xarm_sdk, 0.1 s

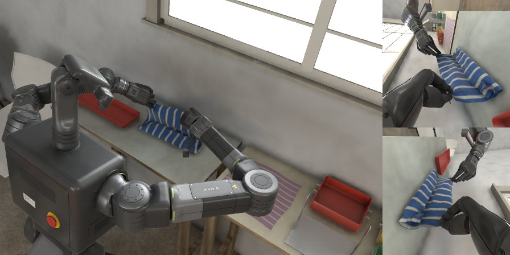R 573 -71 901, 74 3 -67, 4 100 9, 0, tips 15 42 125, 23 45 124, 7 50 126, -10 43 56, -22 42 50. L 573 158 900, 73 -6 -68, -1 100 -10, 0, tips 17 -42 125, 25 -52 126, 6 -47 125, -11 -43 56, -22 -42 50. Base. Camera -319 -608 1757, 65 41 -64, 58 -81 7
right.set_servo_cartesian([573.2, -71.1, 900.9, 172.5, 47.1, 171.9])
right.set_gripper_position(0)
right.move_thumb(15.3, 42.3, 124.7)
right.move_index(23.2, 45.3, 124.0)
right.move_middle(6.9, 49.5, 126.5)
right.move_ring(-10.0, 43.1, 55.7)
right.move_little(-21.7, 41.8, 50.5)
left.set_servo_cartesian([573.1, 158.5, 900.2, -171.7, 46.8, -173.4])
left.set_gripper_position(0)
left.move_thumb(17.2, -41.6, 124.7)
left.move_index(25.3, -52.2, 126.3)
left.move_middle(5.7, -46.7, 125.0)
left.move_ring(-10.6, -42.8, 55.9)
left.move_little(-22.2, -41.7, 50.3)
base.move(0.0, 0.0, 0.0)

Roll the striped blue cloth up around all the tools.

right.set_servo_cartesian([560.3, -73.4, 898.4, 172.5, 48.6, 172.0])
right.move_thumb(15.5, 52.5, 121.2)
right.move_index(22.1, 42.3, 122.4)
right.move_middle(5.7, 41.8, 122.4)
right.move_ring(-10.0, 42.7, 55.7)
right.move_little(-21.2, 41.5, 50.7)
left.set_servo_cartesian([560.2, 158.6, 898.4, -171.5, 48.8, -173.2])
left.set_gripper_position(3)
left.move_thumb(16.4, -53.7, 120.6)
left.move_index(22.2, -42.8, 122.8)
left.move_middle(5.3, -41.9, 122.1)
left.move_ring(-10.8, -42.9, 55.8)
left.move_little(-21.7, -41.7, 50.2)
base.move(0.0, -0.1, 0.0)
